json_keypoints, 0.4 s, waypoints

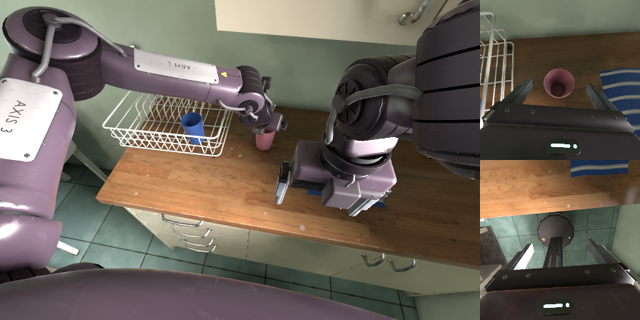R 296 -85 299, 0 0 -100, 0 -100 0, 110. L 638 19 136, 64 -13 -75, -20 -98 0, 110. Camera 127 13 622, 58 10 -81, 18 -98 0
{"right": {"points": [296.0, -85.1, 418.9, 295.9, -20.1, 298.9, 295.8, -150.1, 298.9]}, "left": {"points": [560.7, 34.0, 227.0, 625.0, -44.9, 136.2, 650.8, 82.5, 136.7]}}

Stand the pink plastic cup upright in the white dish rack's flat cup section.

{"right": {"points": [296.4, -85.3, 418.8, 296.3, -20.3, 298.8, 296.2, -150.3, 298.8]}, "left": {"points": [591.2, 30.0, 171.3, 656.6, -43.1, 80.4, 679.9, 72.6, 80.7]}}
